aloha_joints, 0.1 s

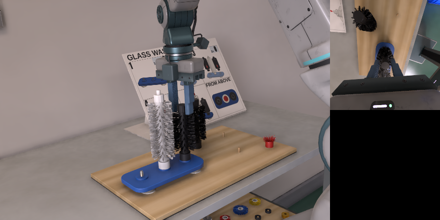R joints -25 25 -27 105 13 54 58, 540 35 171, 0 0 -100, -91 -42 0, 34. Torso joints 512. Camera -234 418 434, 88 -38 -29, -42 -91 -7
[-0.443, 0.432, -0.467, 1.831, 0.233, 0.934, 1.016, 0.31, 0.512]

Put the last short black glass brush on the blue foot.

[-0.444, 0.429, -0.468, 1.828, 0.231, 0.940, 1.019, 0.31, 0.512]
